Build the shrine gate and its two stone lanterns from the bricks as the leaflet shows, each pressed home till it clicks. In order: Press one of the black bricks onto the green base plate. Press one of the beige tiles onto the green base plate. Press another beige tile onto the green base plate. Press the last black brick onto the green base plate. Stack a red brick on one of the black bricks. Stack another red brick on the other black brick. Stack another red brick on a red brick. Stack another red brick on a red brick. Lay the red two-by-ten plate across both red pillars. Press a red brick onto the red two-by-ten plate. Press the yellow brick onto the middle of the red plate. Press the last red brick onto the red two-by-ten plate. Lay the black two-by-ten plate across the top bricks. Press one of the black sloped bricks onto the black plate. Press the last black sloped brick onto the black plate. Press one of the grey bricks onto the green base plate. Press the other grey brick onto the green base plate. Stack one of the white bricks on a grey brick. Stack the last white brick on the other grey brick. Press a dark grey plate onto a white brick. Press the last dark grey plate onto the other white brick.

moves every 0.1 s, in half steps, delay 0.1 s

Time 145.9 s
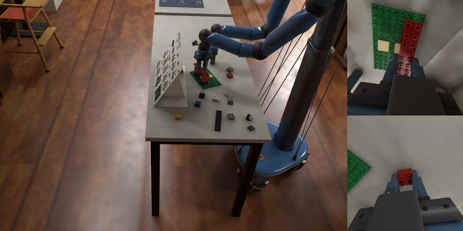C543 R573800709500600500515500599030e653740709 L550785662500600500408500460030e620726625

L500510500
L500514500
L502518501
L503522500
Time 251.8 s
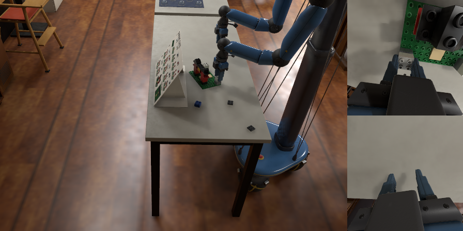C543 R585781733500600500474500597046e661731710 L576792652500600500461500592030e645728613

L498502499
L500502500
L500502500
hold
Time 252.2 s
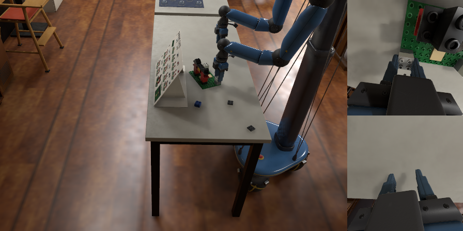C543 R585781733500600500474500597046e661731710 L576793652500600500461500592030e645728613

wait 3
L500500503
hold
L500500500
hold
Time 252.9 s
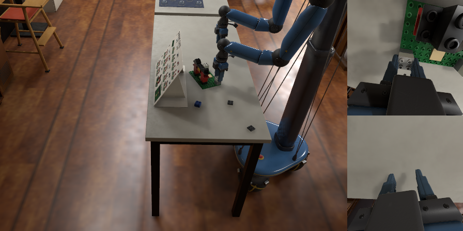C543 R585781733500600500474500597046e661731710 L576793652500600500461500592030e645728613

hold
L500502500
hold
L502504501
L502508501
L502512501
L502514501
L502518501
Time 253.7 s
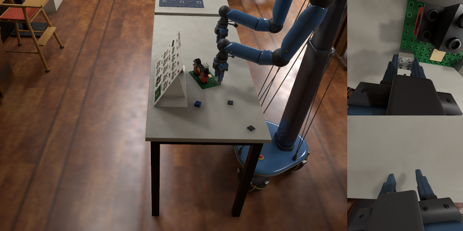C543 R585781733500600500474500597046e661731710 L576794652499600500460500592030e645728613

L502520501
L502522501
hold
hold
